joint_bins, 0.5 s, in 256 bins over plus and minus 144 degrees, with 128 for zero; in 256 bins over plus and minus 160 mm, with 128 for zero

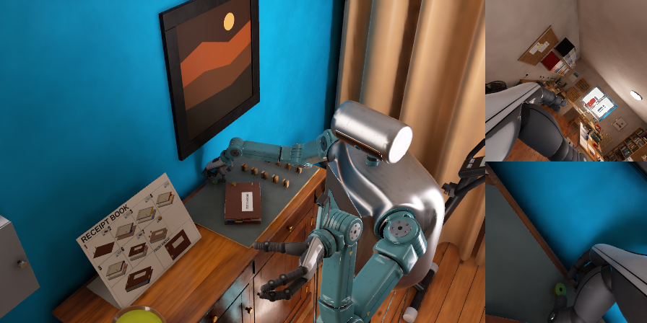R joints 6 46 17 75 34 -59 11, 417 -630 21, -1 0 -100, 85 -53 0, 18, tips 17 24 106, 17 70 107, 6 43 74. L joints 65 32 1 128 -1 -105 102, 465 408 611, 99 -11 0, -11 -99 0, 96, tips 15 12 123, 21 -106 124, 4 -106 125. Torso joints 514. Base. Camera 621 1024 1339, -16 -79 -59, -97 22 -3

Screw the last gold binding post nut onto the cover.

128 127 127 126 128 130 127 43 128 129 128 128 128 129 128 128 129 128 128 128 128 128 128 128 255 128 128 128 128 128 128 128 128 128 128 128 128 128
